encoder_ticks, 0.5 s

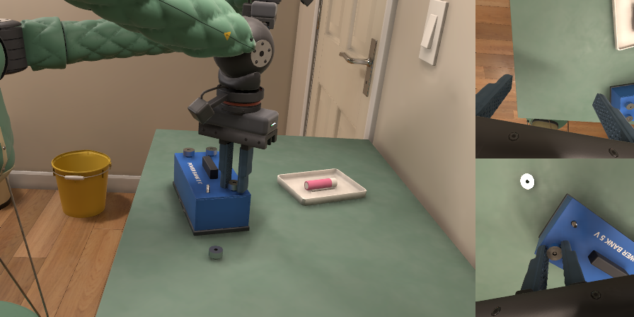R joints -39 142 36 107 124 -66 154, 746 -260 82, 0 0 -100, -94 35 0, 19. L joints 94 32 -66 99 -83 115 -111, 751 95 207, 0 0 -100, 0 -100 0, 110. Torso joints 455. Camera 811 -984 416, -8 92 -38, 99 11 7
1602,3668,2462,3266,3456,1296,3797,19,3119,2413,1300,3169,1109,3361,783,110,455

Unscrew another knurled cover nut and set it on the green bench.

1535,3611,2569,3264,3386,1223,3179,9,3119,2413,1300,3169,1110,3361,783,110,455
